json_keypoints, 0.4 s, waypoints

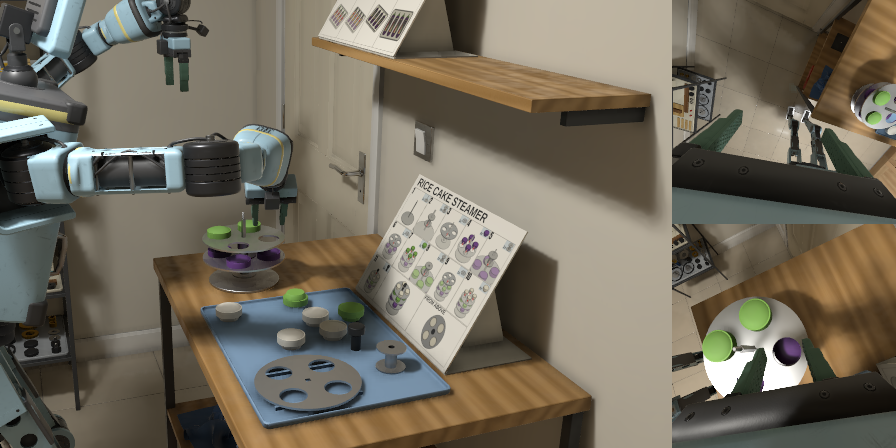R 543 -138 156, 16 46 -87, 95 -32 0, 50. L 481 309 403, 0 0 -100, 0 -100 0, 110. Base. Camera -163 -1718 725, 46 83 -32, 88 -48 2
{"right": {"points": [523.9, -193.7, 260.5, 509.3, -127.3, 155.6, 575.9, -149.6, 155.7]}, "left": {"points": [481.1, 309.6, 523.2, 481.2, 244.4, 403.3, 481.2, 374.4, 403.1]}, "base": [0.0, 0.0, 0.000]}

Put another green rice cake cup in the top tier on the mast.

{"right": {"points": [519.8, -195.0, 264.2, 515.2, -135.7, 154.2, 574.9, -172.7, 154.2]}, "left": {"points": [480.8, 309.7, 523.4, 481.0, 244.5, 403.5, 480.9, 374.5, 403.3]}, "base": [0.0, -0.1, 0.000]}
